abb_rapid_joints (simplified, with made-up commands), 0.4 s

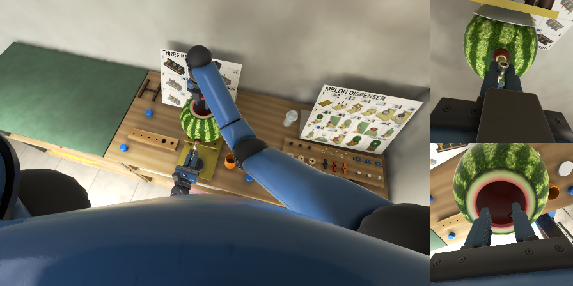R joints -34 37 74 0 -111 -124, 546 96 314, 1 0 -100, -38 -93 0, 36. L joints -33 -29 83 -144 -42 -29, 379 126 174, 99 -17 0, 17 99 0, 15. Torso joints 839. Base. Camera 89 6 962, 40 4 -91, 9 -100 0
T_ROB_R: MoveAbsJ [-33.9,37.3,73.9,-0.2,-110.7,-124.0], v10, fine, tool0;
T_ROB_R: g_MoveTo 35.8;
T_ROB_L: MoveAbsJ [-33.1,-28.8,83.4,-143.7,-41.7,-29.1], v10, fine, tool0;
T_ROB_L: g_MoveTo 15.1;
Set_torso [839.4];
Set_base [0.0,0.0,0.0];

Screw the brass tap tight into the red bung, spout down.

T_ROB_L: MoveAbsJ [-33.0,-28.8,83.3,-143.8,-41.7,-29.1], v10, fine, tool0;
T_ROB_L: g_MoveTo 58.1;
Set_base [-0.1,0.0,0.0];
